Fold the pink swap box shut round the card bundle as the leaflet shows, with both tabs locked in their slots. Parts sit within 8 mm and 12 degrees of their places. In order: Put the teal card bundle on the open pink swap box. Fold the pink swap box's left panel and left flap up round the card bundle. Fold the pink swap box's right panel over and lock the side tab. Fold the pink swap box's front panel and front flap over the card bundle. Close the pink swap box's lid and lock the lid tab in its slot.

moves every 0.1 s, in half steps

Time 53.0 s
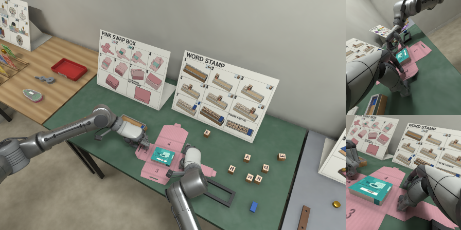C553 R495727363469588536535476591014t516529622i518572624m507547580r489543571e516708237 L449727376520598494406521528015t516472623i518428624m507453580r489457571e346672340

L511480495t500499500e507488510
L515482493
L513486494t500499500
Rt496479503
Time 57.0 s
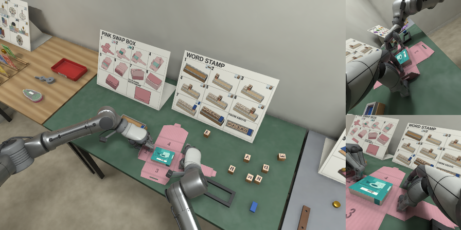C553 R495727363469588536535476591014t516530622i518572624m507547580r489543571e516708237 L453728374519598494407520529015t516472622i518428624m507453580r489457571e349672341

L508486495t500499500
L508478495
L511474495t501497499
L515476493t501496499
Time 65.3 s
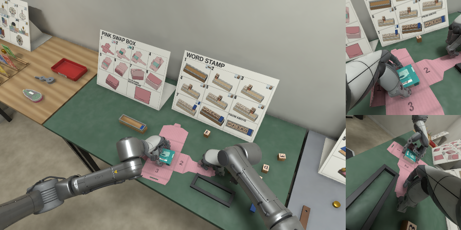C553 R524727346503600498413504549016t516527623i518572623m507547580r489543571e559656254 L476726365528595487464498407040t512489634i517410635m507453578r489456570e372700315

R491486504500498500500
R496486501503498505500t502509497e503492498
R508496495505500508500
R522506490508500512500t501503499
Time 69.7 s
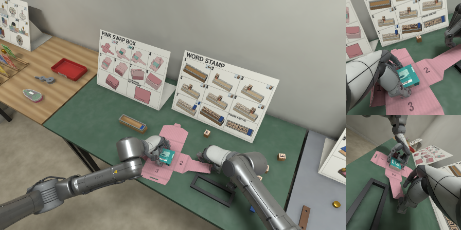C553 R519718350485598514426480564019t515524623i518573624m507547580r489543571e563657245 L476726365528595487464498407041t512489634i517410635m507453578r489456570e372701316

R459436515t502508499
R448438519t502508498
R439446523t502509498
R433458525t502509499
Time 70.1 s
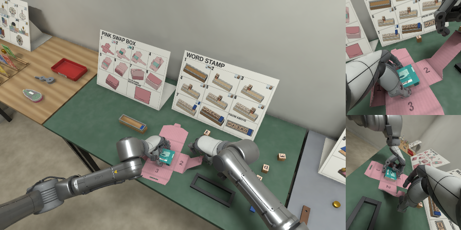C553 R511706353485598513426480564016t516527621i518573624m507547580r489543571e563652249 L476726365528595487463498407040t512488634i517410635m507453578r489456570e372701316

R426472526
R425484527
R426496529
R435500525t500498502
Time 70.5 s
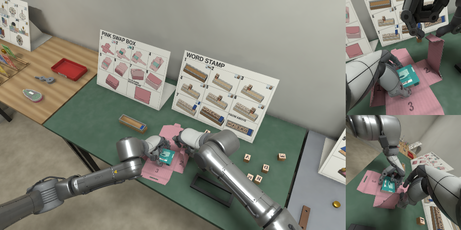C553 R496701358485598513426480564007t518536620i518573624m507547580r489543571e559653257 L476726365528595487464498407041t512489634i517410635m507453578r489456570e372701316

R473486513499506503500t499496503
R515470497496514505500t499495503 L496518498
R555474481495522508500t499495501e527476461 L498488497
R574488474495524508500e529478450 L498460497
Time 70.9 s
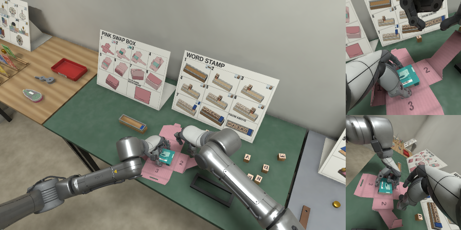C553 R500698358483598512435479573013t516530623i518573624m507547580r489543571e561652256 L475724365528595487464497407045t512491634i517407635m507453578r489456570e372701316

R553498480496516505500e518490462 L499456498t499503500i499496500m500500502r500501502
R520498490 L498476497t499506500i499494500
R488496500502498499500 L496504498t499508499i500492500
R486496504
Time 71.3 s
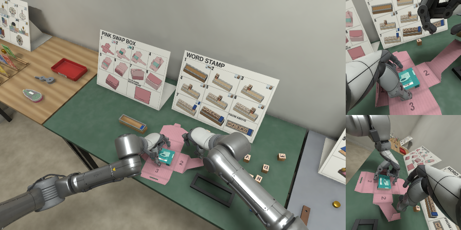C553 R503697356482597513438478575014t516529623i518573624m507547580r489543571e563650251 L475721364528595487464497407055t511498634i516399635m507453580r489457572e373699317

hold
Lt500501500
hold
R501500497 L494494499502496499500t501495500i500503500
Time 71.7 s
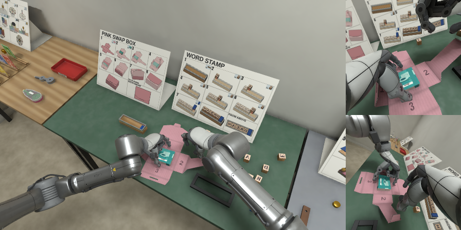C553 R504697356482597513437479575014t516529623i518573624m507547580r489543571e563650251 L475721364528595487464498407058t510500633i516398635m507453580r489457572e373700317

R507504496498502501500 L481482496505486497500t502492500i500507500
R515508493498504501500 L468474492508476495500t502490496i500509497
R518510491498504501500 L462480489513468494500t503490493i500510494
R519508492498504501500 L460490490514466496500t503490490i500510491
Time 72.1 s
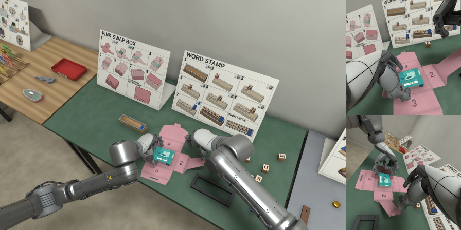C553 R506699355481597512439479576014t516529623i518573624m507547580r489543571e564650249 L470717364532595496478504403041t513488630i516409632m507453580r489457572e371703312

R517510494498504501500 L461496492514466496500t502492493i500510491
R518510495498504501500 L461496492514464496500t501497496i500504495
R517510494498504501500 L461496492516464495500t500499499i500503498e498522463
R519508492498504501500 L461496492516464495500e496518472
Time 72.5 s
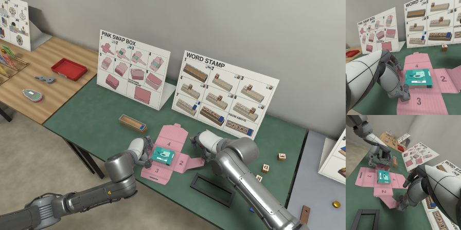C553 R511701354480597511442479579014t516529623i518573624m507547580r489543571e564651247 L462716363534593516506515401029t514482622i517418624m507453580r489457572e370708303

R519510492498504501500 L461498492514464496500t500499500e492508484
R517510494498504501500 L461500492513464494500t500497500i500501500e492504491
R515514493498506501500 L462502493514464496500t500498501i501504499r500500499e496506486
R515516493498506501500 L467514493514466496500t500501500i500501500e505512475
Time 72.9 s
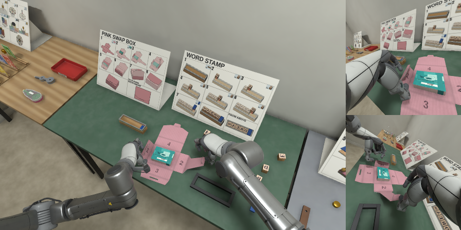C553 R515704353480597511445480581014t516529623i518573624m507547580r489543571e565651245 L454716362531589533531524408026t515480623i517421623m507453580r489457571e368710299

R516516495499506503500 L478544493511470498500e509514466
R514516496499506503500 L487566494507478500500t500500499i499498500e504512469
R511518495498506504500 L493558497503496501500t500498500i500499500r500500501e490506485
R503520498497508502500 L500534500502512499500t500498500e476502496
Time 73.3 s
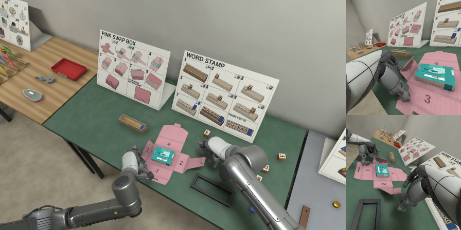C553 R518708352477597510449479583014t516529623i518573624m507547580r489543571e565653243 L452726362528587540540527413026t515479622i517420623m507453580r489457571e368712293

R484528505496514505500 L501514502500522500500e473500499
R467530515495522508500 L499510503500524500500
R463514520496526512500 L501508504500524500500
R466498522494528516500 L501508504501524502500
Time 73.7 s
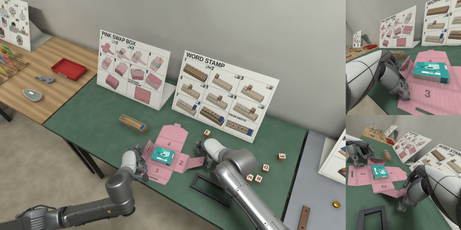C553 R513712355473596511464479591014t516529623i518573624m507547580r489543571e562659244 L454727362535587534525527407025t515478621i517420623m507453580r489457572e362712294

R473498520494528520500 L501508504503524501500t500502501
R473510517494528523500 L501508504503524501500
R475516516492528524500 L502508503502524499500t499503502
R478520517494526523500 L502506503500524500500
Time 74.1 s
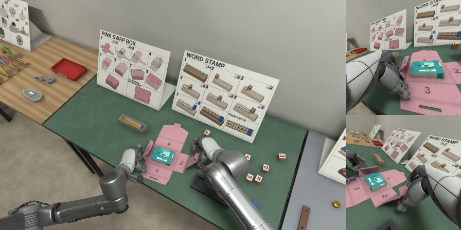C553 R507714359459590512486481597014t516529623i518573624m507547580r489543571e558668244 L455727362540587529510527404025t515478621i517420623m507453580r489457572e356710297

R484528515496522519500 L502508503501526502500
R488536510497518514500 L502508503503526501500t499503502e464482528
R489536509498518511500 L499508503503518501500t499503502
R488538510498516508500
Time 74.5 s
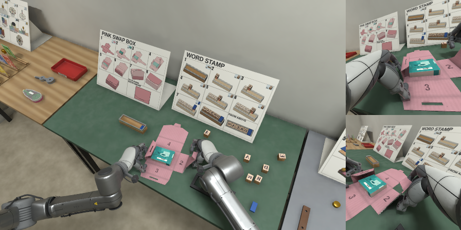C553 R505720361452586515499483598014t516529623i518573624m507547580r489543571e552677243 L456727362543587523497527404026t515478622i517420623m507453580r489457572e350707302

R485544510501510504500
R485542510 Lt499503502
R489528505
hold
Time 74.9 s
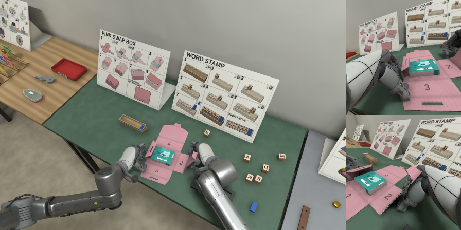C553 R502727363451585517504483598014t516529623i518573624m507547580r489543571e547683244 L456727362543587523496527404026t515478622i517420623m507453580r489457572e349707302

Lt499503502
hold
R497498502
R491498504 Lt499504502
R485496507
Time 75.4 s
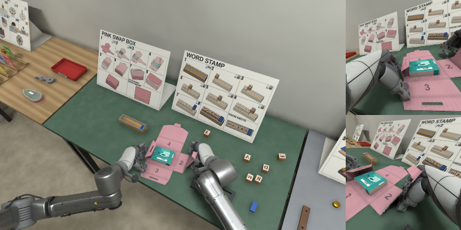C553 R502728363451585517504482598014t516529623i518573624m507547580r489543571e546684244 L456727362543587523496527404025t515478622i517420623m507453580r489457572e349707303

R484490505
R483482506
R480474506501502497500
R472472509500502493500
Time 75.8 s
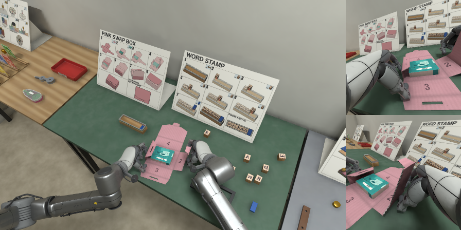C553 R500725365452586517504482598014t516529622i518573624m507547580r489543571e545684246 L456727362543587523496527404026t515478622i517420623m507453580r489457572e349707303

R466474510501502490500
R463478512501502490500
R458486513499502491500 Lt499505502
R461492513499502491500
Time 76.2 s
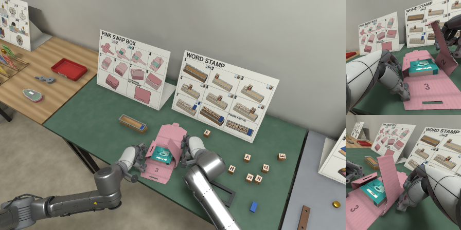C553 R494719367458589518504482598013t516530621i518573624m507547580r489543571e542686249 L456727362543587523496527404025t515478622i517420624m507453580r489457572e349707303

R475496509
R489498505
R494490502501498497500t500498502
R488482500502498496500
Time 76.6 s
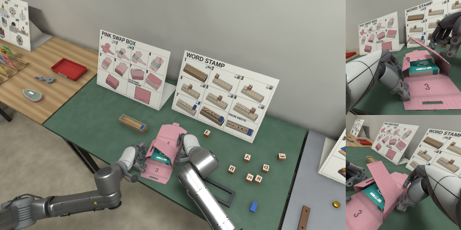C553 R490718368460590518503482598014t516529622i518573624m507547580r489543571e540686252 L456727362543587523496527404026t515478622i517420623m507453580r489457572e349707303

R479476501504496495500
R468478502504496495500 L499510498
R455478508502496496500
R442482514502496499500t500500499 Lt499505501
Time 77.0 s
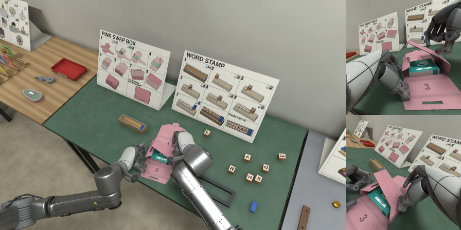C553 R484714369463591519500480598015t516528623i518573624m507547580r489543571e538687254 L456727362543587523496527404026t515478622i517419624m507453580r489457572e349707303

R435486518e469504537 Lt499506501
R435492518
R440494518
R450498516
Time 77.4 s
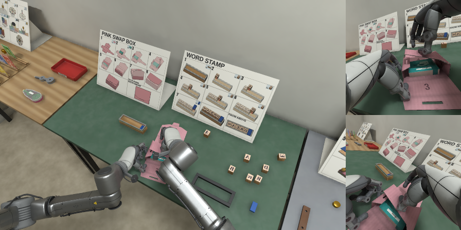C553 R473712372462591519499480598015t516529622i518573624m507547580r489543571e531688261 L456727362543587523496527404026t515479622i517420623m507453580r489457572e349707302

R472500509t500501500 Lt499506502
hold
hold
hold
hold
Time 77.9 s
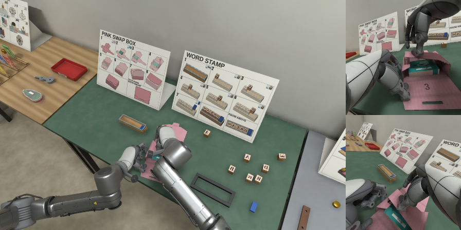C553 R468712374462591519499480598014t516529622i518573624m507547580r489543571e528689263 L456727362543587523496527404026t515478622i517420623m507453580r489457572e349707302

hold
hold
R501500497
Lt499507502
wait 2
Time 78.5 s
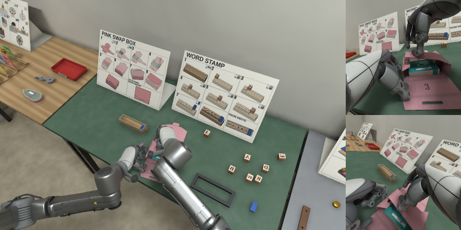C553 R468712373462591519499479598014t516529622i518573624m507547580r489543571e529689263 L456727362543587523496527404026t515479622i517420623m507453580r489457572e349707302

R497506499 L497508499502496499500
R496514501 L497510499502492499500
hold
hold
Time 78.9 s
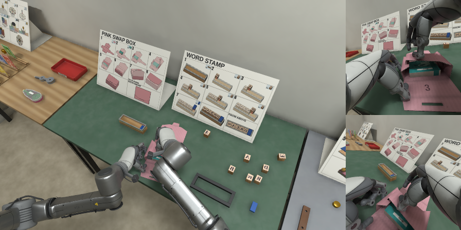C553 R468714374462591519499480598014t516529622i518573624m507547580r489543571e528690262 L455727362543587524500527404026t515479622i517420623m507453580r489457572e350708301

R500500500 Li500501500
hold
hold
R500502500
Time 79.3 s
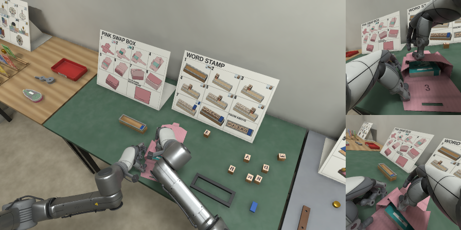C553 R468714374462591519499480598014t516529622i518573624m507547580r489543571e528690262 L455727362543587524500527404026t515479622i517420624m507453580r489457572e350708301

R500506500
R500510500
R499510498
R499506498
